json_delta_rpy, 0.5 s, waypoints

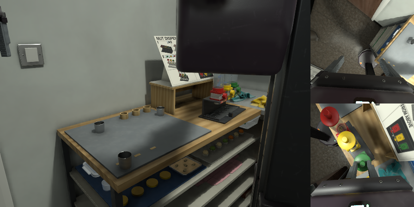R 17 -777 281, 20 15 -97, 61 -79 0, 29. L 519 201 388, 0 0 -100, 0 -100 0, 110. Base. Camera 27 487 411, 33 -90 -30, -94 -34 -1

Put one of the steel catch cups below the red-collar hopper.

{"right": {"position": {"x": -0.2, "y": 0.4, "z": 10.9}, "rotation": {"roll": -0.1, "pitch": 0.0, "yaw": 0.0}, "grip": 0.29}, "left": {"position": {"x": 0.4, "y": 0.8, "z": -0.2}, "rotation": {"roll": -0.1, "pitch": 0.0, "yaw": 0.0}}, "base": {"forward": 0.1, "left": 0.0, "turn_left": 0.0}}
